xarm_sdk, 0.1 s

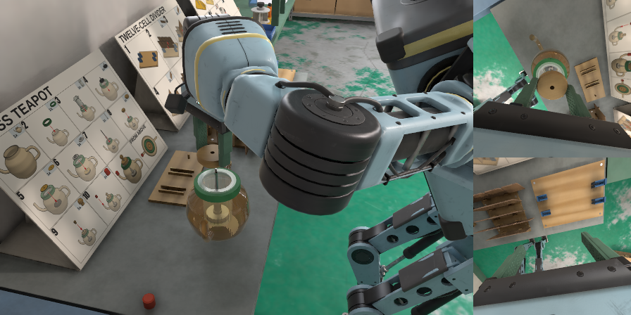R 433 -342 1073, 0 0 -100, 0 -100 0, 110. L 463 250 992, 1 0 -100, 81 -58 0, 56. Base. Camera 283 830 1409, 19 -79 -58, -97 -23 0
right.set_servo_cartesian([433.4, -342.0, 1072.9, -180.0, -0.1, 0.0])
right.set_gripper_position(850)
left.set_servo_cartesian([462.8, 249.7, 992.0, 179.8, -0.5, 54.3])
left.set_gripper_position(434)
base.move(0.0, 0.0, 0.0)

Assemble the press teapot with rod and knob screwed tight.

right.set_servo_cartesian([433.9, -341.9, 1072.6, -180.0, 0.0, 0.0])
left.set_servo_cartesian([456.2, 247.2, 985.4, 179.9, -0.1, 54.3])
left.set_gripper_position(359)
base.move(-0.2, 0.2, 0.0)
